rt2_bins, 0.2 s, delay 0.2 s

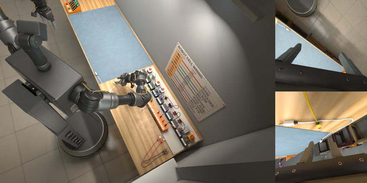R 472 -116 82, -21 71 -67, -96 -28 1, 40. L 368 436 442, 0 0 -100, 0 100 0, 110. Base. Camera -103 -585 1360, 42 18 -89, 59 -80 11

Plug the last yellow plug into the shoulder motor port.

0 126 133 112 129 126 128 193 128 128 128 128 128 128 0 128 128 128
